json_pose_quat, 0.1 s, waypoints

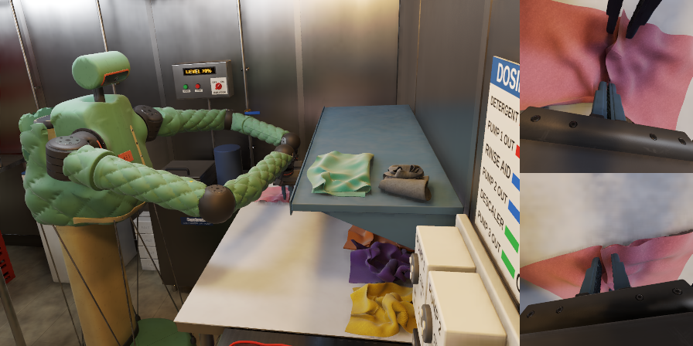R 697 279 923, -3 24 -97, -99 -10 0, 17. L 689 374 920, 4 -38 -92, -99 -11 0, 2. Base. Camera 1105 -1336 1646, -29 89 -34, 96 28 -8
{"right": {"position": [0.697, 0.279, 0.923], "rotation": [0.081, -0.737, 0.664, 0.093], "gripper": 0.017}, "left": {"position": [0.689, 0.374, 0.920], "rotation": [0.130, 0.730, -0.655, 0.147], "gripper": 0.002}, "base": [0.000, 0.000, 0.000]}

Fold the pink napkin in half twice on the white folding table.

{"right": {"position": [0.697, 0.278, 0.918], "rotation": [0.086, -0.737, 0.664, 0.094]}, "left": {"position": [0.688, 0.374, 0.921], "gripper": 0.000}}
